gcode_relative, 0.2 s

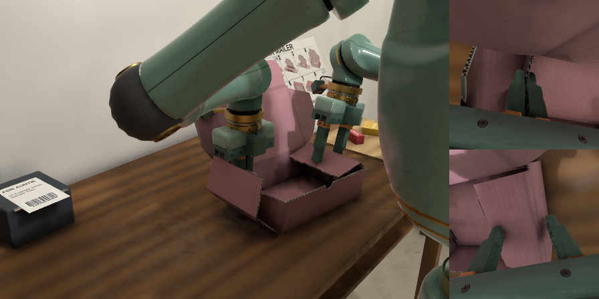R 379 -7 72, -5 25 -97, 18 -95 -26, 56. L 370 203 57, 0 0 -100, 16 -99 0, 2. Base. Camera -317 619 463, 81 -44 -38, -48 -88 0

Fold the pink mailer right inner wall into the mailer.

T1 G91 G1 X-0.5 Y0.8 Z-4.7 A-4.1 B-0.5 C0.1 S47.4
T2 G91 G1 X0.0 Y0.0 Z0.0 A0.0 B0.0 C0.0 S0.0
